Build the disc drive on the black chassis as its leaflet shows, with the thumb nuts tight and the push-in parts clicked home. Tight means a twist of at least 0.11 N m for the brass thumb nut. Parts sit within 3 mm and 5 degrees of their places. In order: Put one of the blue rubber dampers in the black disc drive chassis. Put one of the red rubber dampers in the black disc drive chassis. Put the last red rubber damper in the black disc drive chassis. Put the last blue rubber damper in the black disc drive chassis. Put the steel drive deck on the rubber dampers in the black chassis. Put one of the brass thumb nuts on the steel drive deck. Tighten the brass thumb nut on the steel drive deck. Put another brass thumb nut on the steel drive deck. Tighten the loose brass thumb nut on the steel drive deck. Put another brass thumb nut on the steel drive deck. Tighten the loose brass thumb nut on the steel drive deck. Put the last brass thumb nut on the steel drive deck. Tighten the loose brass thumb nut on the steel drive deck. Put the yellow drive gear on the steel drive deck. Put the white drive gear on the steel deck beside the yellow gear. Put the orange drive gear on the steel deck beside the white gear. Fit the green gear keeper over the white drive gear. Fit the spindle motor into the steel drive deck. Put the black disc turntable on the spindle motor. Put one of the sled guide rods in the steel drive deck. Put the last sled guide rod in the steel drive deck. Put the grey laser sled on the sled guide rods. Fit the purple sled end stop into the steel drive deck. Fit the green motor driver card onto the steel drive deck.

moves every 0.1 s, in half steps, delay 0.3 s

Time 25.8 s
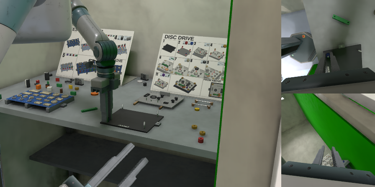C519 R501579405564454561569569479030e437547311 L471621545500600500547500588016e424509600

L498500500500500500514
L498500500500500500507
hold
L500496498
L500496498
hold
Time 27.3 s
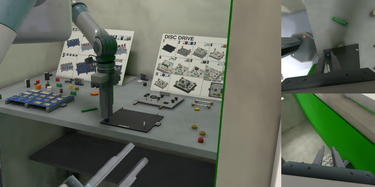C519 R501579405564454561569569479030e437547311 L471614545500600500547500589023e423506601

L573464474e569510496
L602480465
L624490457
L639496452
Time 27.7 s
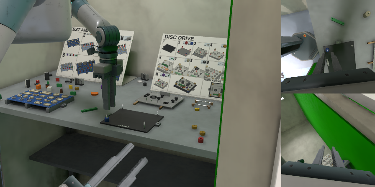C519 R501579405564454561569569479030e437547311 L475607544500600500546500589029e423503601

L645496449
L649498447500502500500
L649496447
L649498447e634524444
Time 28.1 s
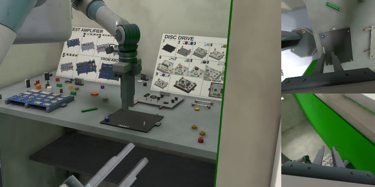C519 R501579405564454561569569479030e437547311 L497605536500600500546500589028e445510598

L647496447e628518439
L647498449e626514433
L649496449e619512428
L649496449e617508422
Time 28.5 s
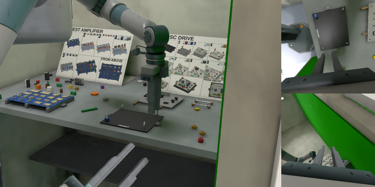C519 R501579405564454561569569479030e437547311 L520605528499600500547501588028e466515589

L649496449
L647498449
L643500449
L637502452
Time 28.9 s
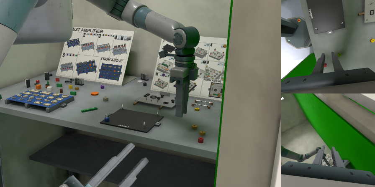C519 R501579405564454561569569479030e437547311 L544605521499600500547501588028e485516578

L618506458
L597512467
L566518478
L541522488
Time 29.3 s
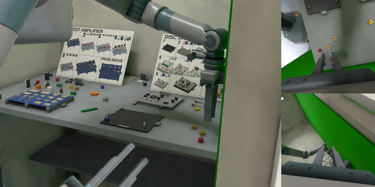C519 R501579405564454561569569479030e437547311 L566606513499600499547501588028e501517562

L518520496
L506516501
L500510502
hold
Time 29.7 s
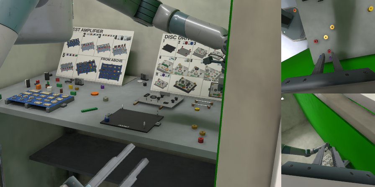C519 R501579405564454561569569479030e437547311 L575608510499600500547501588028e506518555

hold
hold
hold
hold
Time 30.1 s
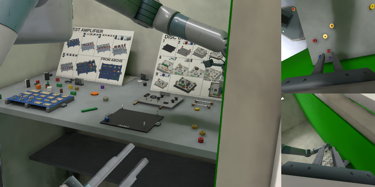C519 R501579405564454561569569479030e437547311 L576610510500600500547500588028e506520554

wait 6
L496498502
hold
hold
L498498502
hold
hold
L498500500
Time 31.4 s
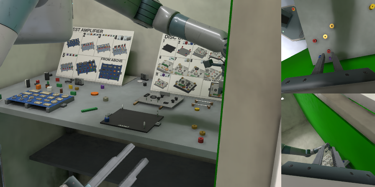C519 R501579405564454561569569479030e437547311 L575610510500600500547500588028e506520554

L498506502
L495522506
L493538509
L493552507502500498500e497520486
L495556506
L498546502
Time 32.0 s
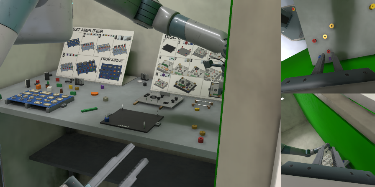C519 R501579405564454561569569479030e437547311 L575612510500600500547500588028e506521553

L498532502
L498516502500500500500
hold
hold
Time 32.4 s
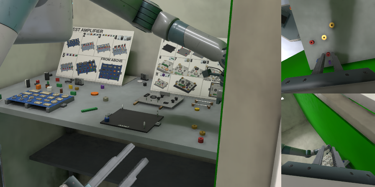C519 R501579405564454561569569479030e437547311 L575620511500600501547499588028e506524551

hold
L498498500500500500471
hold
hold
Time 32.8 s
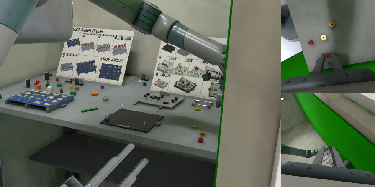C519 R501579405564454561569569479030e437547311 L575622511500600501547499588028e506524550

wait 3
L498490500
L498480500
L498466502
L496454504
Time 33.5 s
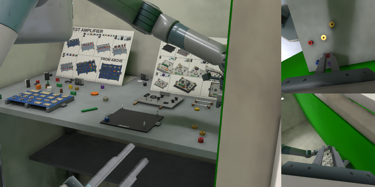C519 R501579405564454561569569479030e437547311 L575622511500600501547499588016e506525550

L487444509
L476438516
L455442528
L434452544
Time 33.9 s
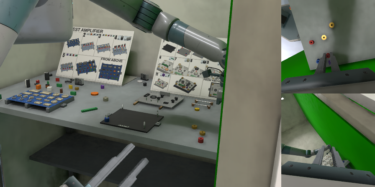C519 R501579405564454561569569479030e437547311 L575618511500600501547499588016e506523552

L408466562e432478592
L389480576e415480601
L376492585498500502500e400482604
L370498587e389484601
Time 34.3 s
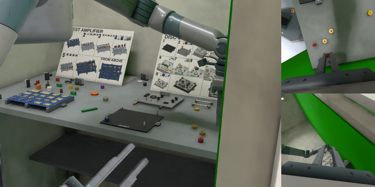C519 R501579405564454561569569479030e437547311 L570609515500600501547499588016e502519560

L368500589e383484594
L368500589e378480587
L368500589e374476581
L368498589e373472573
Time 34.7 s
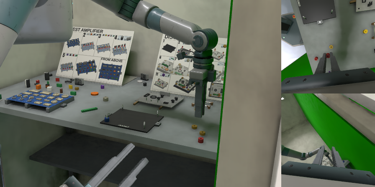C519 R501579405564454561569569479030e437547311 L550607529501600500547499588016e482515580

L368500589e370468567
L368500589e366464560
L368500589e365458554
L368500587
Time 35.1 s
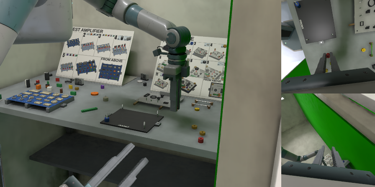C519 R501579405564454561569569479030e437547311 L529607543500600500547500588016e462511592

L370500587500500500500
L374500583
L387506574
L404510562
